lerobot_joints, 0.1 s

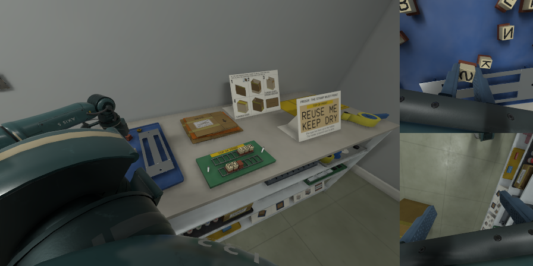R joints -4 110 27 126 -61 96 -137, 306 -329 1149, 0 0 -100, 0 100 0, 110. L joints 97 128 -99 112 -96 87 123, 164 589 961, 2 2 -100, 66 75 3, 24. Torso joints 430. Base. Head 44 38. Camera 91 60 1371, 57 55 -61, 70 -72 0
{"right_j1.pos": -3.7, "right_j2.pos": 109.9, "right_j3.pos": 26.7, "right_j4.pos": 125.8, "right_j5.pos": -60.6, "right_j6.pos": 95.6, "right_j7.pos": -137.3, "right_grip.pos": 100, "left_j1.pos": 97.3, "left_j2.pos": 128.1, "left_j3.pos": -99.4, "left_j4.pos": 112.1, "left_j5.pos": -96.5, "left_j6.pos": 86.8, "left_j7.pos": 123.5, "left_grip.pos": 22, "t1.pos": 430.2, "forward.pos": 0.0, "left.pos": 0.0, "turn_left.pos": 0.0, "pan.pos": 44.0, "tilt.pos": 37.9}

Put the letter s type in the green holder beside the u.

{"right_j1.pos": -3.6, "right_j2.pos": 110.0, "right_j3.pos": 26.9, "right_j4.pos": 125.6, "right_j5.pos": -60.4, "right_j6.pos": 95.7, "right_j7.pos": -137.4, "right_grip.pos": 100, "left_j1.pos": 96.7, "left_j2.pos": 121.8, "left_j3.pos": -100.1, "left_j4.pos": 118.5, "left_j5.pos": -97.2, "left_j6.pos": 85.0, "left_j7.pos": 115.0, "left_grip.pos": 10, "t1.pos": 428.2, "forward.pos": -0.1, "left.pos": 0.0, "turn_left.pos": 0.0, "pan.pos": 43.9, "tilt.pos": 37.9}
